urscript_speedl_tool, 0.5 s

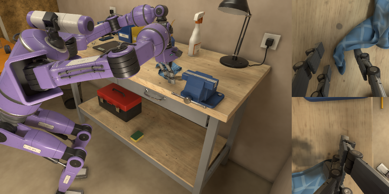R 123 481 888, 18 97 -16, -84 7 -54, 0. L 119 454 1202, 11 97 -24, -34 -19 -92, 55. Camera 1397, 0 55 84, 100 0 0

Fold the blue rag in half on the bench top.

speedl(in_tool([0.001, -0.001, 0.002, 0.00, 0.00, 0.00]), a=5) # right
rq_move(254) # right
speedl(in_tool([0.000, 0.002, -0.024, 0.00, 0.00, 0.00]), a=5) # left
rq_move(127) # left
